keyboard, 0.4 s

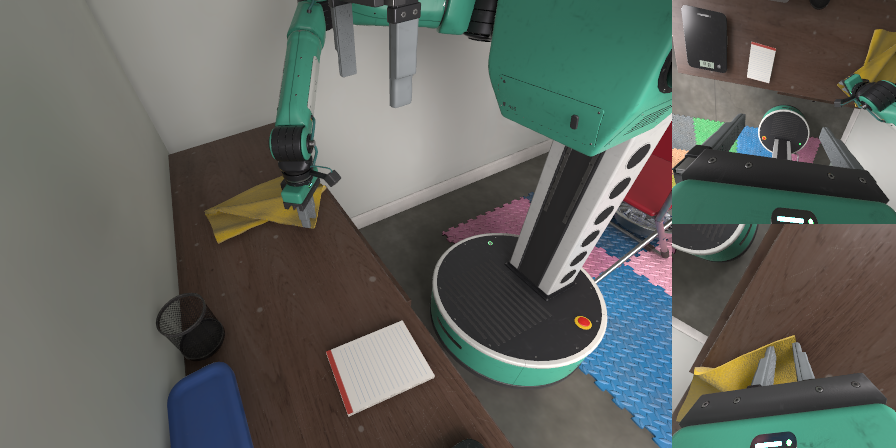R -134 526 590, -1 100 0, -31 -1 -95, 25. L 23 128 367, 0 100 -2, -41 1 91, 110. Camera 1342, -8 68 73, 99 12 0

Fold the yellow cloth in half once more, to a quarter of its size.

R> x17
